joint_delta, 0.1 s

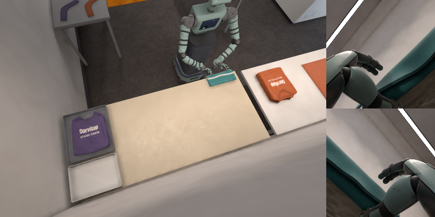R joints 47 27 -81 76 -48 -109 161, 558 -91 -5, 100 1 -8, 8 0 100, 66, tips 13 0 105, 18 78 105, 4 78 105. L joints 46 28 -78 77 -52 -107 159, 558 94 -3, 100 0 -7, -7 1 -100, 66, tips 13 0 105, 18 -79 105, 3 -79 105. Torso joints 186. Base. Camera 1262 -876 1430, -32 12 -94, 30 95 3

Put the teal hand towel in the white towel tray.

R506497502488500508502501t500500500i500501499m500500500 L504494505484498505510501t500500500i499499500m500500500
